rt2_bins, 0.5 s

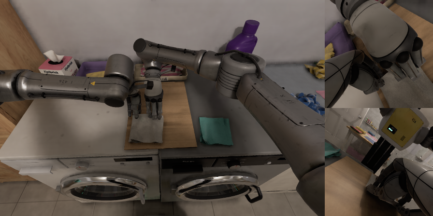R 533 22 49, -33 -1 -94, -94 -1 33, 0, tips 18 46 133, 25 62 135, 6 63 135, -11 57 131. L 531 108 49, -38 0 -92, -92 -1 38, 0, tips 18 -47 132, 25 -62 135, 6 -62 134, -11 -57 131. Base. Head 0 49. Camera 135 1 550, 66 0 -76, 0 -100 0

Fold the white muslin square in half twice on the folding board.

0 139 128 118 129 115 128 255 128 128 128 128 128 128 128 128 128 128 128 128 139 128 117 128 137 127 255 128 128 128 128 128 128 128 128 128 128 128 128 128 128 128 128 128
